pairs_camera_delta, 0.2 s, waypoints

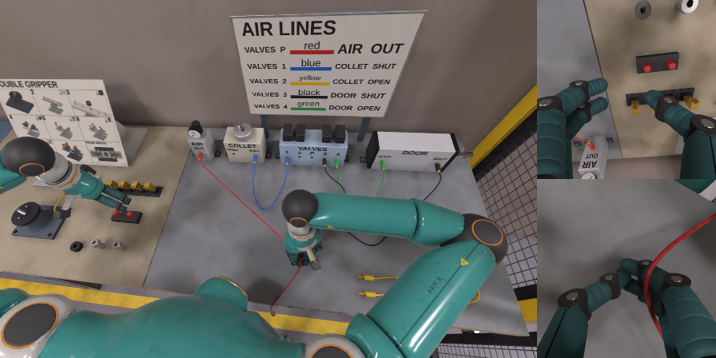R 95 207 675, 14 65 75, -93 35 -12, 0, tips 0 -4 144, 12 2 146, -12 2 146. L -408 62 673, 11 44 89, -96 -20 22, 40, tips 0 29 145, 12 -28 147, -12 -28 146. Base. Camera 732, -8 -53 -85

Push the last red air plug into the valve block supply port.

R: position x=+6 y=+3 z=-2 rotation rx=+0.1 ry=-0.2 rz=-0.1 thumb thumb_x=+0 thumb_y=+11 thumb_z=-6 index index_x=+0 index_y=-8 index_z=-4 middle middle_x=+0 middle_y=-8 middle_z=-4 | L: position x=+0 y=+0 z=+0 rotation rx=+0.1 ry=+0.1 rz=+0.0 grip=-1 thumb thumb_x=+0 thumb_y=+0 thumb_z=+0 index index_x=+0 index_y=-1 index_z=+0 middle middle_x=+0 middle_y=+0 middle_z=+0 | base forward=+0 left=+0 turn_left=+0.0
